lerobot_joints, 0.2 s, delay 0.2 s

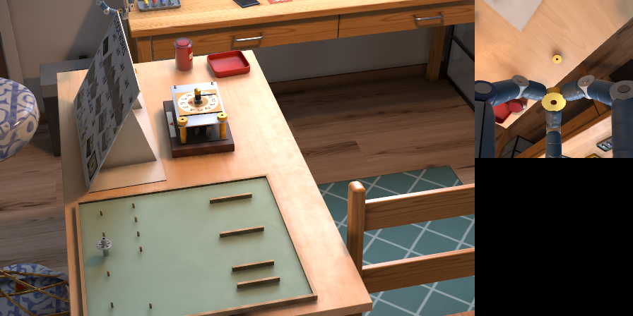R joints -26 43 26 78 -20 64 -49, 466 369 204, 1 0 -100, -25 97 0, 19, tips 0 -18 131, 15 8 131, -15 8 132. Torso joints 582. Base. Camera 427 -1663 1183, 14 79 -59, 98 -19 -2
{"j1.pos": -26.5, "j2.pos": 42.6, "j3.pos": 26.0, "j4.pos": 78.1, "j5.pos": -19.9, "j6.pos": 63.5, "j7.pos": -49.3, "grip.pos": 13, "thumb_x.pos": 0.0, "thumb_y.pos": -18.0, "thumb_z.pos": 131.5, "index_x.pos": 14.9, "index_y.pos": 8.3, "index_z.pos": 131.5, "middle_x.pos": -15.1, "middle_y.pos": 8.3, "middle_z.pos": 131.6, "t1.pos": 581.9, "forward.pos": 0.0, "left.pos": 0.0, "turn_left.pos": 0.0}

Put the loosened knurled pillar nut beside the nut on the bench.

{"j1.pos": -34.8, "j2.pos": 41.2, "j3.pos": 20.4, "j4.pos": 89.5, "j5.pos": -17.3, "j6.pos": 52.3, "j7.pos": -21.3, "grip.pos": 3, "thumb_x.pos": 0.0, "thumb_y.pos": -12.9, "thumb_z.pos": 128.5, "index_x.pos": 7.2, "index_y.pos": 4.7, "index_z.pos": 127.2, "middle_x.pos": -7.4, "middle_y.pos": 3.7, "middle_z.pos": 126.5, "t1.pos": 581.8, "forward.pos": 0.0, "left.pos": 0.0, "turn_left.pos": 0.0}
